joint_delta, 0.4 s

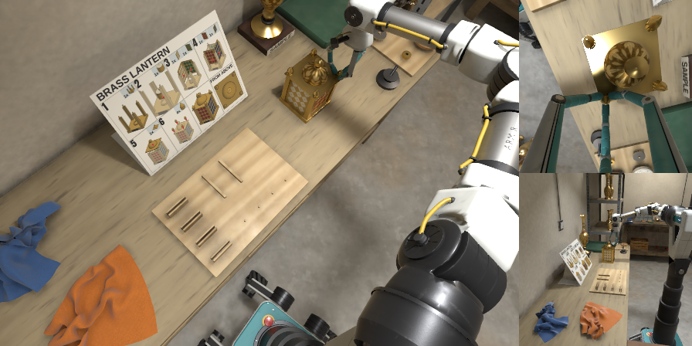R joints 22 92 -38 87 93 -73 49, 384 -717 941, 0 1 -100, 60 -80 0, 12, tips 0 -12 198, 11 6 199, -12 7 199. Torso joints 442. Base. Camera 231 21 1808, 16 -34 -93, -80 -60 9

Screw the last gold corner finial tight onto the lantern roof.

R498501501498502501681515t500524490i465488484m531478484 B500500500
